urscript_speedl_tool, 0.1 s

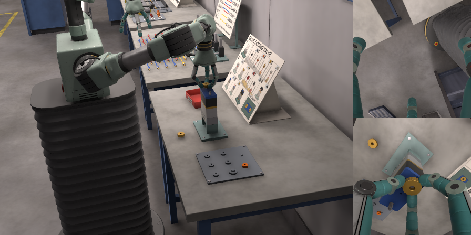R 71 666 1588, 0 100 0, 95 0 32, 24, tips 0 -21 146, 18 10 146, -17 10 145. L -233 540 2027, 0 100 0, 25 0 -97, 142, tips 0 82 147, 71 -41 147, -71 -41 147. Base. Camera 864, -3 45 89, 100 7 0

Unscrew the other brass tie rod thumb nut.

speedl(in_tool([-0.007, 0.007, 0.000, 0.00, 0.00, 0.53]), a=5) # right
rq_move(234) # right
set_thumb([0.000, -0.041, 0.010]) # right
set_index([0.051, 0.031, 0.020]) # right
set_middle([-0.051, 0.021, 0.020]) # right
speedl(in_tool([0.000, 0.000, 0.000, 0.00, 0.00, 0.00]), a=5) # left
rq_move(0) # left
set_thumb([0.000, 0.000, 0.000]) # left
set_index([0.000, 0.000, 0.000]) # left
set_middle([0.000, 0.000, 0.000]) # left
set_base([0.000, 0.000, 0.00])
